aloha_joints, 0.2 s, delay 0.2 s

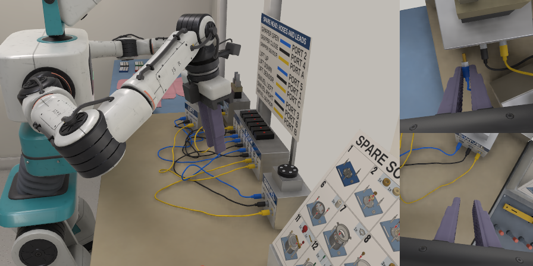R joints 107 74 -77 114 101 -105 28, 405 -350 1101, 19 4 -98, 24 -97 1, 23. L joints 75 45 -67 62 74 -85 8, 615 389 903, 17 -2 -99, -11 -99 0, 12. Torso joints 366. Base. Camera 175 -1088 1497, 23 87 -43, 97 -25 1
[1.303, 0.786, -1.173, 1.079, 1.284, -1.491, 0.135, 0.10, 1.867, 1.297, -1.347, 1.988, 1.765, -1.827, 0.486, 0.18, 0.366, 0.000, 0.000, 0.000]

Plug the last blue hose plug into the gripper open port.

[1.291, 0.787, -1.202, 1.076, 1.301, -1.452, 0.151, 0.00, 1.868, 1.296, -1.347, 1.987, 1.765, -1.827, 0.486, 0.18, 0.366, 0.000, 0.000, 0.000]
